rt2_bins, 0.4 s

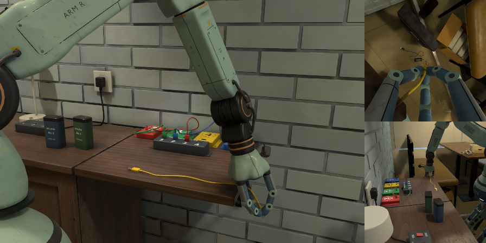R 271 -440 765, -5 -31 -95, -86 -46 20, 0, tips 0 -11 146, 7 5 146, -4 2 145. Base. Camera -418 -411 1159, 94 22 -26, 23 -97 1

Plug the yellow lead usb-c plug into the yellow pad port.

0 132 123 161 148 128 142 255 128 128 128 128 127 127 127 129 128 128 128 128
